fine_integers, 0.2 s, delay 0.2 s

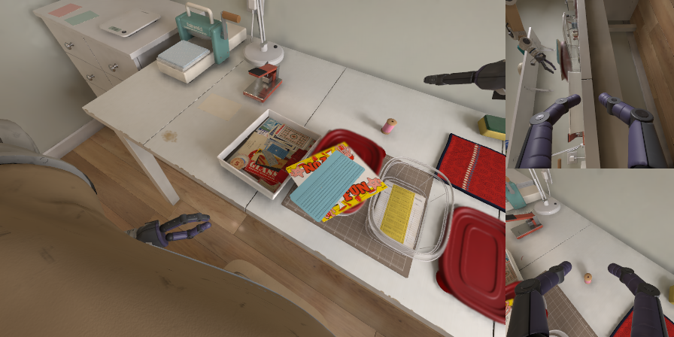R 682 -76 980, 59 55 -60, 68 -73 0, 54, tips 0 -35 146, 0 35 146. L 183 246 748, 79 -61 -9, -7 5 -100, 26, tips 0 22 146, 0 -21 146. Camera 86 40 1280, 46 30 -83, 55 -84 0
68177,-7590,98045,-23710,-9268,-11912,5357,0,-3513,14578,0,3504,14621,18328,24591,74756,-8690,17612,-16180,2601,0,2162,14610,0,-2099,14623

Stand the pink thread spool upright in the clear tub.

68145,-7560,94575,-23703,-9261,-11930,5380,0,-3466,14576,0,3503,14614,18326,24574,71212,-8685,17610,-16181,2683,0,2159,14613,0,-2128,14632
